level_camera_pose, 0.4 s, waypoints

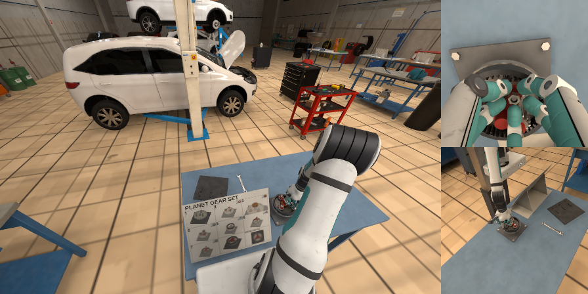R 415 791 463, 0 100 0, -73 0 -68, 21, tips 0 -19 147, 18 -6 147, 11 15 147, -11 15 146, -18 -6 146. Base. Camera 883, 0 63 78, 100 0 0
R604698366500600500427500432021t500500500i500500500m500500500r500500500l500500500 B500500500

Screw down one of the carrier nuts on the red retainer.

R604698366500600500427500432011t500505500i495502500m497495500r502497501l505502500
